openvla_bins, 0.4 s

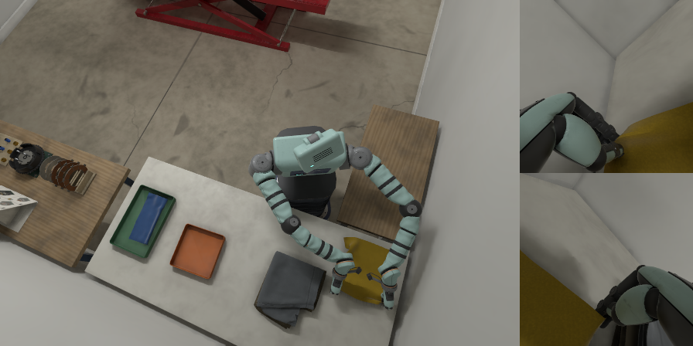R 356 559 1410, 4 47 88, -39 82 -42, 0, tips 12 52 97, 16 31 100, 4 32 102. L 575 610 1364, 12 57 81, -5 -81 58, 0, tips 13 -26 103, 17 -35 103, 4 -35 103. Base. Camera 1580, -10 -36 -93

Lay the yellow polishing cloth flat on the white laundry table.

127 128 127 127 128 128 0 128 128 128 128 128 128 128 128 128 127 129 127 128 128 128 0 128 128 128 128 128 128 128 128 128 128 128 128
